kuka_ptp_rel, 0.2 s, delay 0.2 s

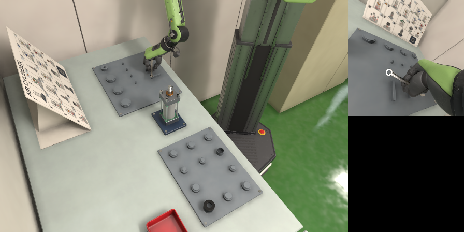R joints -61 56 107 -66 134, 78 -519 28, -8 -3 -100, 0 -100 3, 0, tips 15 46 122, 23 54 124, 6 52 123, -10 43 56. Torso joints 885. Base. Camera 1063 -399 881, -64 -1 -77, -5 100 3

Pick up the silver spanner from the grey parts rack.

PTP_REL {A1 0.15, A2 -0.33, A3 -0.05, A4 -0.04, A5 -0.31}
SET_torso({t1 -1.3})
